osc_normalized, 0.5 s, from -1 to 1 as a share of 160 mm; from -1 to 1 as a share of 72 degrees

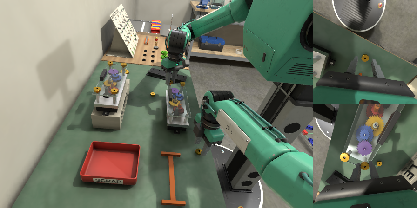R 419 -106 100, 0 -1 -100, 80 60 0, 25. L 310 232 39, -1 0 -100, -30 95 0, 42. Base. Camera 519 657 552, -5 -79 -62, -99 -2 10

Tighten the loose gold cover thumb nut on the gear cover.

[0.001, 0.006, 0.000, 0.004, 0.002, -0.398, 0.34, 0.000, 0.000, 0.000, 0.000, 0.000, 0.000, 0.24, 0.000, 0.000, 0.000]
